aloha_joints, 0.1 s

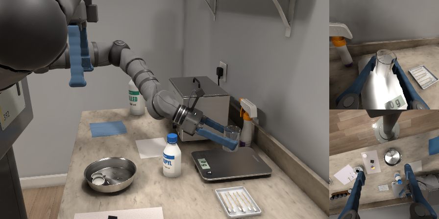R joints 119 36 -72 118 -102 136 -139, 319 -118 346, 0 0 -100, 0 100 0, 124. L joints 90 25 -111 94 22 -50 -69, 737 2 90, 85 -36 -38, -39 -92 0, 46. Camera 433 -803 511, 10 93 -36, 99 -11 0
[1.575, 0.434, -1.945, 1.635, 0.382, -0.870, -1.208, 0.37, 2.083, 0.623, -1.250, 2.061, -1.776, 2.380, -2.420, 1.00]

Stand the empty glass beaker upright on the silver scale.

[1.561, 0.435, -1.943, 1.630, 0.364, -0.867, -1.203, 0.29, 2.083, 0.623, -1.250, 2.061, -1.776, 2.380, -2.419, 1.00]
